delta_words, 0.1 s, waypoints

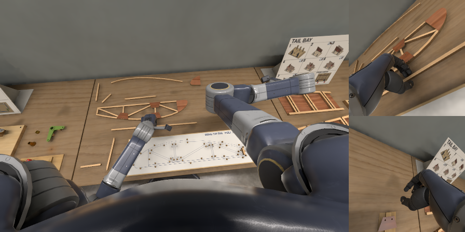R 476 563 420, 0 100 0, 33 0 94, 6, tips 15 32 124, 16 62 126, 6 44 75, -10 40 66, -21 39 60. L -119 700 290, 1 100 1, 9 0 -100, 16, tips 15 -31 125, 23 -63 126, 7 -62 126, -10 -40 67, -21 -39 60. Base. Head -6 63. Camera 716, 0 89 45, 100 0 0

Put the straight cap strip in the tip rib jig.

R right 0 cw 1 open 1t500500500i500499500m500500500r500500500l500500500 L near 1 tipaway 0 close 14t500493499i500509500m500508500r500500500l500500501 B501500500 E500498
